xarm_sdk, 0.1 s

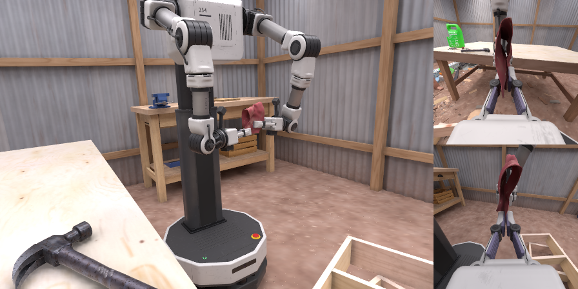R 377 -39 865, -22 98 0, 97 22 9, 2. L 363 12 886, 17 -98 12, -98 -17 0, 6. Camera 1146 -615 1035, -84 49 -22, 51 86 -6
right.set_servo_cartesian([377.2, -39.2, 864.6, 88.8, -84.8, -166.1])
right.set_gripper_position(14)
left.set_servo_cartesian([362.7, 12.5, 885.8, 0.8, -83.2, 99.2])
left.set_gripper_position(53)

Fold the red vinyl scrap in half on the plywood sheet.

right.set_servo_cartesian([377.1, -39.2, 864.7, 88.6, -84.8, -165.9])
right.set_gripper_position(4)
left.set_servo_cartesian([362.9, 14.1, 886.5, -3.1, -85.2, 103.1])
left.set_gripper_position(70)
